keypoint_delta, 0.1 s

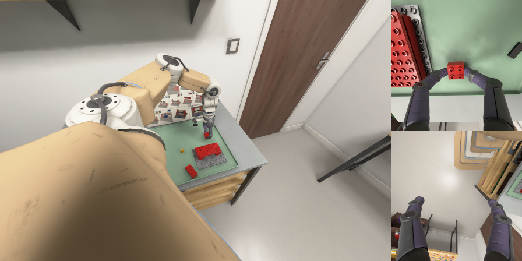R 331 192 -109, 0 100 0, -53 0 85, 126, tips 0 -74 146, 0 74 147. L 67 575 525, 1 100 -1, -30 1 95, 27, tips 0 21 146, 0 -23 146. Base. Head 58 46. Camera 612, 0 72 69, 100 0 0

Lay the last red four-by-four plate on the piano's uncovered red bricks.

R500500500 L499511503504500488495501517t500491497i500513496 B500500500
